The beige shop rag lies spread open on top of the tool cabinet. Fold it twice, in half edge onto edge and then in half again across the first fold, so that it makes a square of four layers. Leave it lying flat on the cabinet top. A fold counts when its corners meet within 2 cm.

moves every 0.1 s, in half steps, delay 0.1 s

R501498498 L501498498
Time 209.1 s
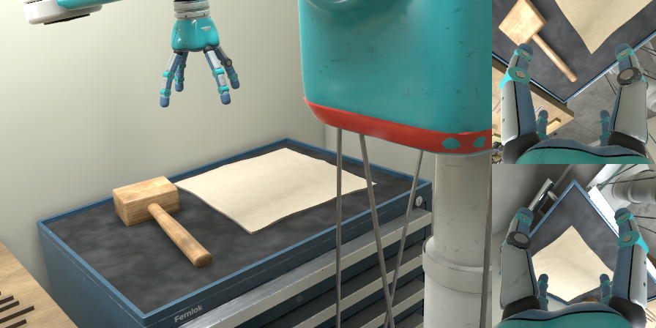C521 R562588541500600500422500438126t500427623i572500623m500572623r428500623e596472557 L476564503500600500578500562126t500573623i573500623m500427623r427500623e443510440

Li502500499r498500499
Li508500496r492500496
Li514500492r486500492
Li519500488r481500488
Li516500490r484500490
L501496498i511500492r489500492
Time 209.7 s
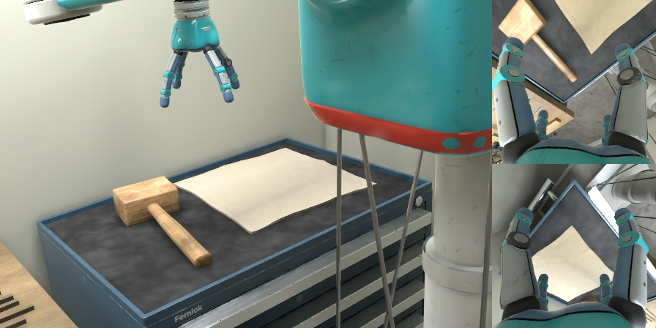C521 R562588541500600500422500438126t500427623i572500623m500572623r428500623e596472557 L476564503500600500578500562126t500573623i588500615m500427623r412500615e443510440

hold
hold
hold
Ri502500499r498500499
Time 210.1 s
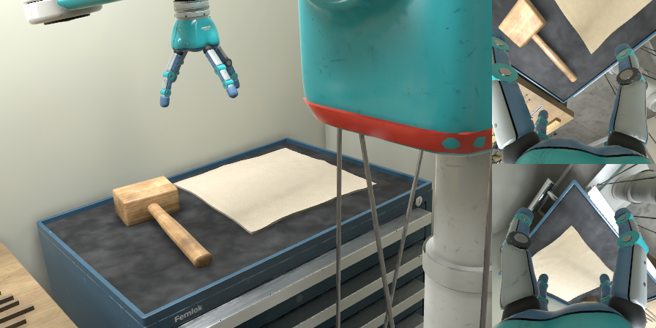C521 R562588541500600500422500438126t500427623i572500623m500572623r428500623e596472557 L476564504500600500578500562126t500573623i596500609m500427623r404500609e443510440

Ri509500496r491500496
Ri512500494r488500494
Ri519500488r481500488
Ri515500490r485500490
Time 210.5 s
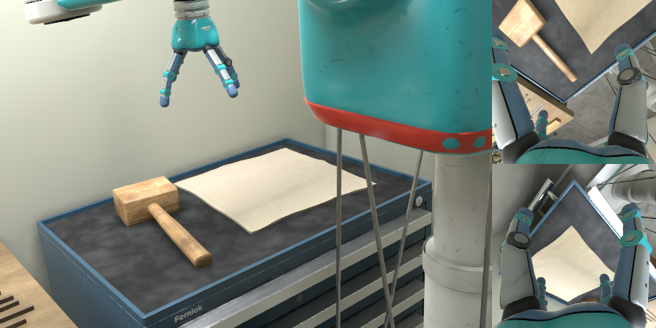C521 R562588541500600500422500438126t500427623i584500618m500572623r416500618e596472557 L476564504500600500578500562126t500573623i596500609m500427623r404500609e443510440

Ri511500492r489500492
Ri506500495r494500495
hold
Rt500501500i502500498m500499500r498500498 Lt500499500m500501500
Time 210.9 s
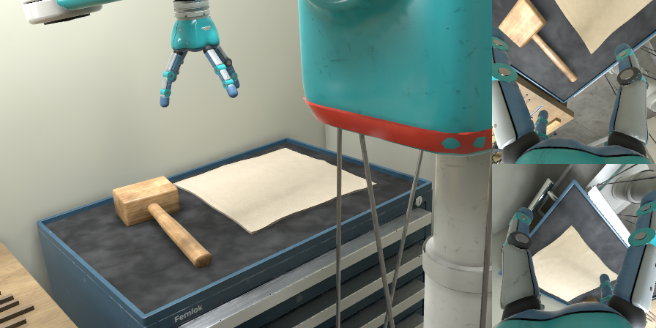C521 R562588541500600500422500438126t500427623i595500609m500572623r405500609e596472557 L476564504500600500578500562126t500573623i596500609m500427623r404500609e443510440

R497504497500496500500t500503501i501500499m500496502r499500499e503512505 L504502498500496500500t500496501m500505502
R490514496500490500500t500511503i498500502m500484504r502500502e502528510 L507510498500490500500t500489503i497500503m500517504r503500503
R483528495500482500500t500504501i501500500m500497501r499500500e497544513 L510522498500482500500t500496501i501500500m500504501r499500500
R476540495500474500500t500513503i498500502m500481504r502500502e491556513 L513530501500474500500t500487502i498500502m500519503r502500502
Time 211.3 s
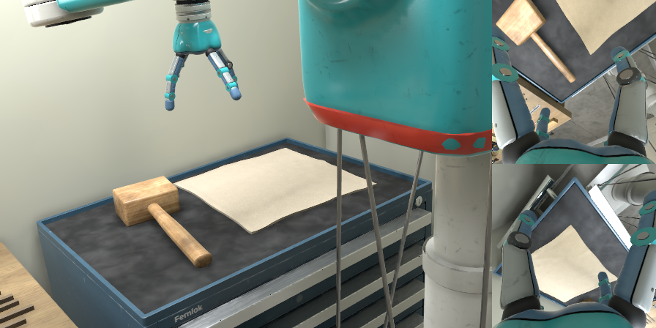C521 R559591541500600500426500432115t500435625i595500609m500563626r405500609e595477559 L477567503501600500573500568114t500565625i595500609m500438626r405500609e443511440

R471546496500468500500t500498498i501500499m500504497r499500499e488564511 L516536500500468500500t500502498i501500499m500496497r499500499
R470548495502466501500t500499498m500504497e494570510 L517540499500466500500t500501498m500497497
R473546495502464501500t500497497m500507496e486562504 L517540499502464501500t500502498m500494497
R476542497500464500500t500503499m500501498e479546497 L520540499502464501500t500497499m500500498
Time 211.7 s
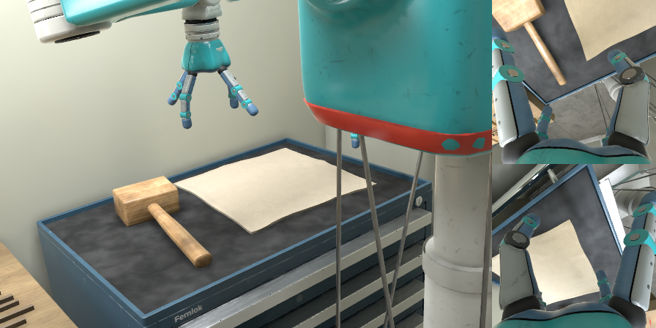C521 R553602540500600500446500416115t500435624i594500610m500564624r406500610e593491561 L480575504500600500554500584113t500564624i594500610m500437624r406500610e445517441

R480534498500464500500t500505499m500498499e474532493 L520540499500464500500t500495499m500503499
R487526499500464500500t500506500m500496500 L517542499500464500500t500495500m500504500
R492516501502464501500m500496500 L517540502502464501500t500496500m500505500
R497512500500464500500m500496500e506522505 L517540499500464500500m500505500
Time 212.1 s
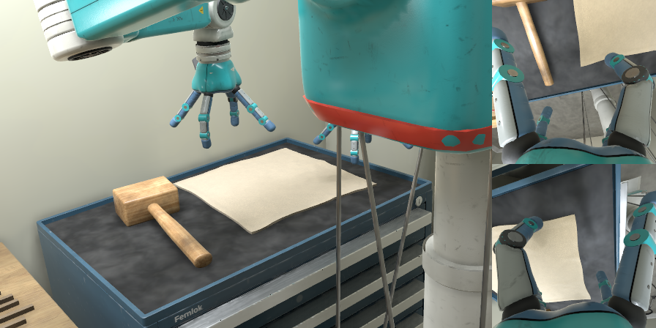C521 R550608540500600500470500405106t500442623i594500610m500561623r406500610e588497559 L484585504500600500529500596104t500558623i594500610m500441623r406500610e448523442

R499508502500464500500m500496500e513522506 L517538499500464500500m500505500e507520501
R500508503500464500500t500502500m500495500e504514501 L517538499500464500500t500498500m500505500e514532502
R499506502500464500500t500507500e494502498 L517536502502464501500t500498500m500505500
R500508500500464500500t500503500m500495500 L517540499500464500500t500496500m500505500
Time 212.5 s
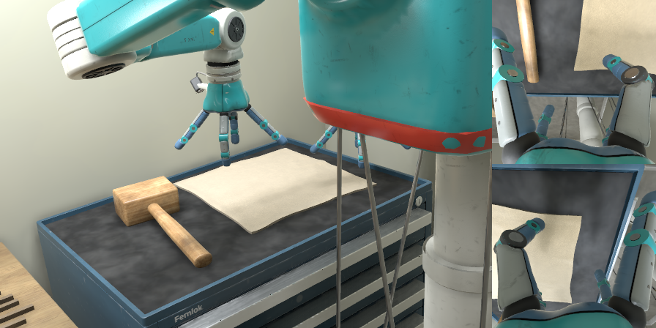C521 R549611541500600500497500400098t500445623i594500610m500556623r406500610e589500560 L488594504500600500502500600095t500556623i595500610m500447623r405500610e451530443

R499506502500464500500t500508500m500496500 L517538499500466500500m500505500
R502506501500464500500t500506500m500495500 L517538499502464501500t500496500m500505500
R502504501500464500500t500508500m500496500 L517536499502464501500t500491500m500505500
R502502501500464500500t500505500m500495500e510512504 L517536499500464500500t500496500i501500499m500508500r499500499
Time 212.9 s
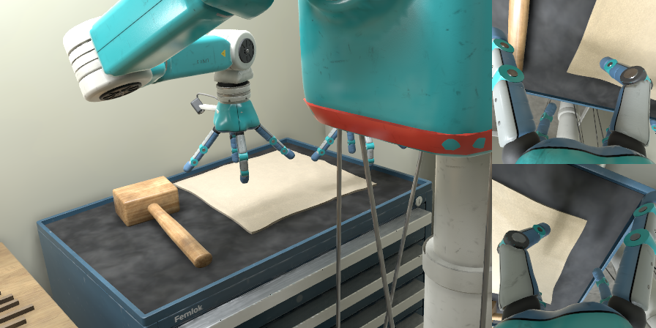C521 R549613542500600500527500404083t500454623i595500610m500550623r405500610e588501559 L491603504500600500472500596082t500548623i595500610m500453623r405500610e455537443

R503500500500464500500t500505500m500495500 L516536500500466500500t500486499i499500501m500523497r501500501
R504500501500468500500t500504500m500495500 L516532500502468501500t500497500i502500498m500505500r498500498
R503500500500472500500t500504500m500495500 L514528499502472501500t500498500i502500498m500505500r498500498
R502498501500476503500t500504500m500495500 L510522498500476500500t500499500m500498501
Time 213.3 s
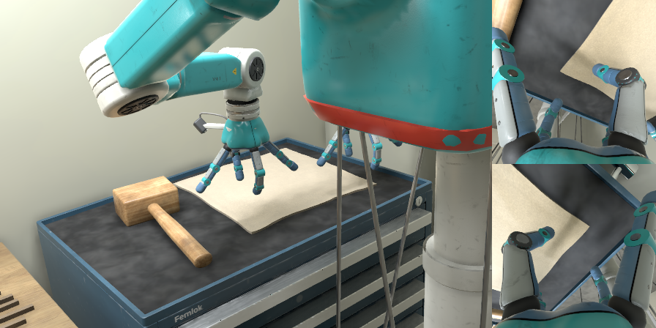C521 R550613542501600500547500412074t500458623i595500610m500546623r405500610e589502560 L494610504500600500453500588065t500543623i594500610m500464623r406500610e459542443

R502498501500482503500t500505500m500495500 L508516499500482500500t500495500
R503498500500486500500t500504500m500495500 L508512499500486500500
R503498500m500495500 L504508498500492500500t500498500
R501498498500496500500m500495500 Lt500496499i502500498m500506499r498500498
